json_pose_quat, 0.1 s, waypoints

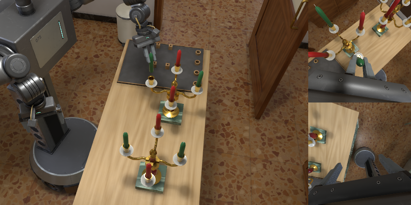R 360 -361 1240, 0 0 -100, -72 -70 0, 110. L 554 148 1213, 39 -24 -89, -61 -79 -5, 19. Base. Camera 951 -783 2200, -23 57 -79, 91 41 4
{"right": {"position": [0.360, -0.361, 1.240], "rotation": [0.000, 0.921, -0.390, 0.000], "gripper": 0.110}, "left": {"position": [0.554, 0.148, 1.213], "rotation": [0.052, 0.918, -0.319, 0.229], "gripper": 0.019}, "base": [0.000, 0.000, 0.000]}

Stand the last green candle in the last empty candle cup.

{"right": {"position": [0.361, -0.359, 1.240], "rotation": [0.001, 0.922, -0.388, 0.000]}, "left": {"position": [0.555, 0.144, 1.211], "rotation": [0.050, 0.920, -0.313, 0.229], "gripper": 0.009}, "base": [0.000, 0.000, -0.001]}
